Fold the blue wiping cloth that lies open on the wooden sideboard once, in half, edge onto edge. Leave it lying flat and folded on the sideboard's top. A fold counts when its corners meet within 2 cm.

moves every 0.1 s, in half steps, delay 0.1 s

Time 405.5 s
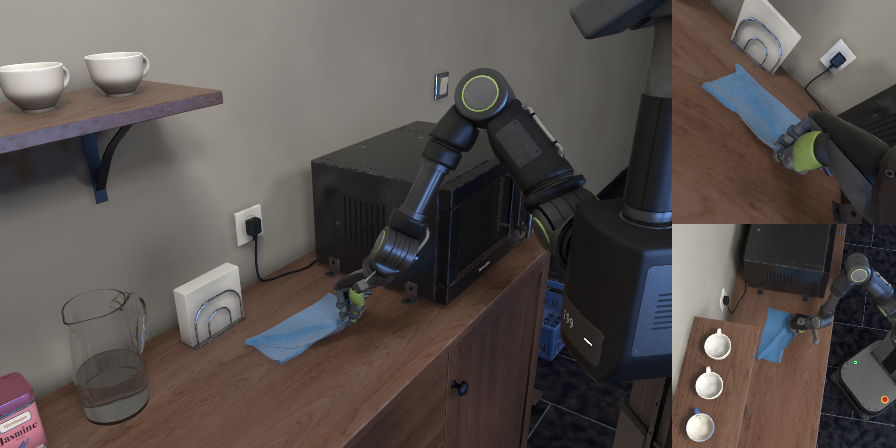C523 R502658502501600499434502575000t517546611i525559612m506558613r488548555l474546551e563548494

R459454562489528494500e503502506
R469472561489526494500e500520533
R484488539492516494500e499518525
Re500508508
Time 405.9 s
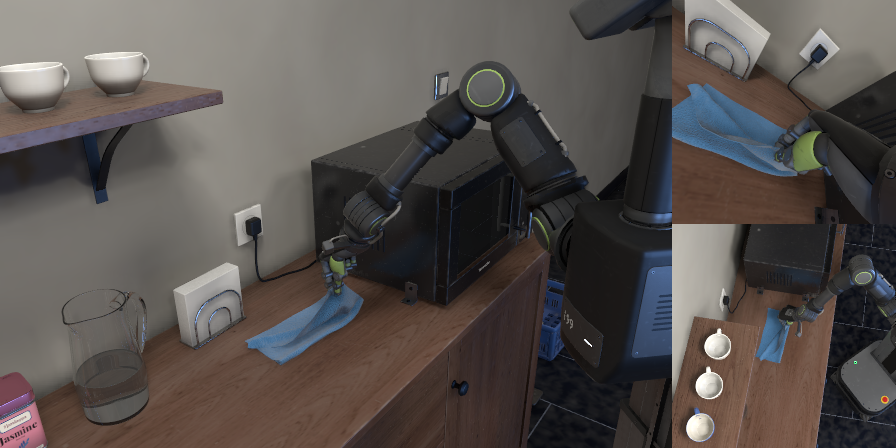C523 R495648514505599490450511586000t517546612i525559612m506558613r488548555l474546551e564546492

hold
R502498493
hold
hold
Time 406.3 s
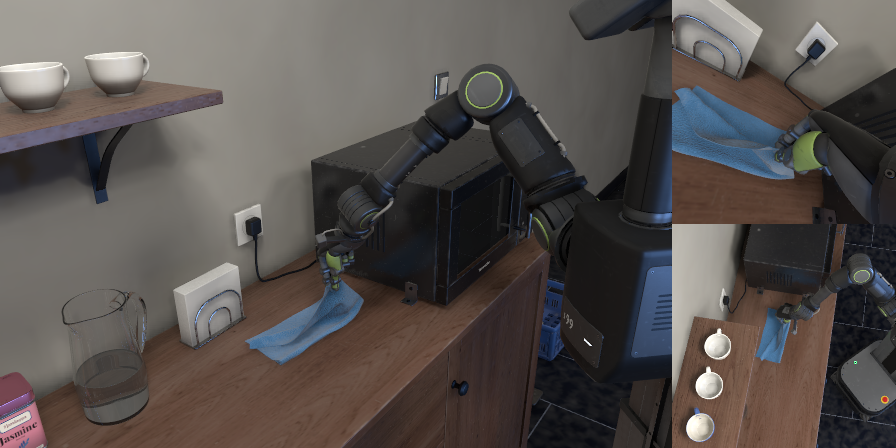C523 R494648515506599489452513587000t517546612i525559612m506558613r488548555l474546551e564547493

hold
R496506528496512498500
R490516558492522497500
R490530569490524495500
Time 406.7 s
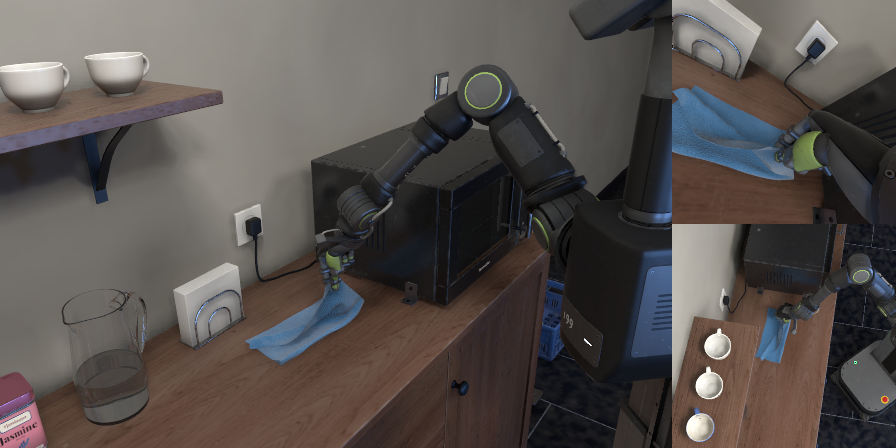C523 R494648517506599488454513588000t517546612i525559612m506558613r488548555l474546551e563549494

R491538562490522495500
R493540549492518497500
R497540538496514498500
R499538528497512500500
